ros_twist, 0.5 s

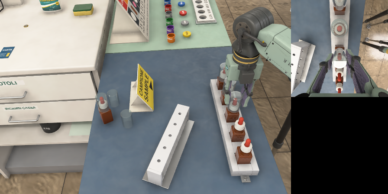R 468 79 119, 0 0 -100, -100 1 0, 35. Base. Camera 697 639 715, 5 -70 -71, -100 1 -8

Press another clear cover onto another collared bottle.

twist: {linear: {x: -0.005, y: -0.003, z: 0.002}, angular: {x: 0.00, y: 0.00, z: 0.00}}
gripper: {position: 0.026}
cmd_vel: {linear: {x: 0.000, y: 0.000}, angular: {z: 0.000}}
